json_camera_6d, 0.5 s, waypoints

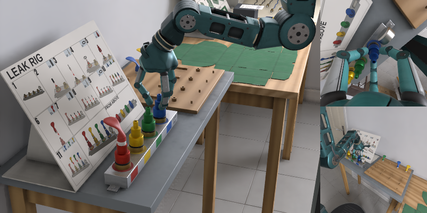R -3 -15 1257, 1 90 44, 98 8 -17, 31, tips 0 -24 152, 21 12 152, -21 12 152. Base. Camera 605, 0 -90 -43
{"arm": {"position": [-0.003, -0.015, 1.257], "rotation": [0.188, -0.428, 0.884, 0.982, 0.077, -0.172], "gripper": 0.031, "thumb": [0.000, -0.024, 0.152], "index": [0.021, 0.012, 0.152], "middle": [-0.021, 0.012, 0.152]}, "base": [0.000, 0.000, 0.000]}

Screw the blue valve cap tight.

{"arm": {"position": [-0.002, -0.016, 1.257], "rotation": [0.189, -0.425, 0.885, 0.982, 0.077, -0.172], "gripper": 0.022, "thumb": [0.000, -0.020, 0.152], "index": [0.017, 0.010, 0.152], "middle": [-0.017, 0.010, 0.152]}, "base": [0.001, 0.000, 0.000]}
